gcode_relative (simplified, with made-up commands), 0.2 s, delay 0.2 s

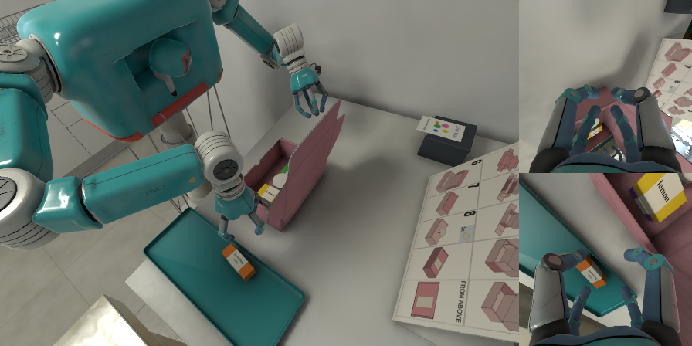R 478 -181 106, 3 0 -100, 100 3 3, 71, tips 0 -43 123, 42 0 123, 0 42 123, -42 0 123. L 444 229 134, 55 -20 -81, 65 72 26, 26, tips 0 20 123, 20 0 123, 0 -20 123, -20 0 123. Base. Camera 720 -349 605, -45 47 -76, 80 59 -11

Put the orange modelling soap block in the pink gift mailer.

T1 G91 G1 X5.0 Y-13.7 Z0.1 A-0.4 B0.3 C7.9 S69.4
T1 M100 (thumb) 0.0 0.9 0.0
